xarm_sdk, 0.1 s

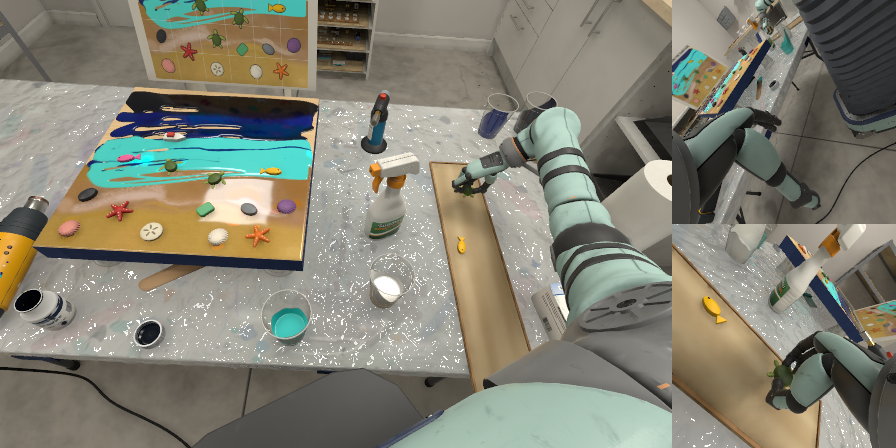R 419 -533 41, 2 4 -100, 41 91 4, 10, tips 14 23 91, 15 53 92, 5 36 58. L 270 517 101, -7 -3 -100, -41 91 0, 81, tips 13 16 100, 18 -95 101, 3 -95 102. Base. Head -25 50. Camera 118 -32 611, 49 -27 -83, -42 -91 5
right.set_servo_cartesian([418.5, -533.3, 41.3, 177.6, 0.1, 155.5])
right.set_gripper_position(102)
right.move_thumb(14.2, 22.5, 90.9)
right.move_index(14.6, 53.2, 92.1)
right.move_middle(5.3, 36.4, 57.7)
left.set_servo_cartesian([270.5, 517.4, 101.2, 180.0, -4.3, -155.8])
left.set_gripper_position(850)
left.move_thumb(13.1, 16.2, 100.1)
left.move_index(17.7, -95.1, 101.0)
left.move_middle(3.4, -95.1, 102.5)
base.move(0.0, 0.0, 0.0)
head.move(-24.9, 50.1)

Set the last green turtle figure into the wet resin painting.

right.set_servo_cartesian([424.8, -531.2, 53.9, 177.1, 0.1, 154.5])
right.set_gripper_position(60)
right.move_thumb(14.1, 24.7, 90.2)
right.move_index(14.7, 49.4, 90.6)
right.move_middle(5.3, 36.4, 57.6)
left.set_servo_cartesian([270.6, 517.3, 101.2, 180.0, -4.3, -155.8])
left.move_thumb(12.8, 16.7, 99.8)
left.move_index(18.1, -95.0, 101.4)
base.move(-0.1, -0.2, 0.0)
head.move(-24.8, 50.0)
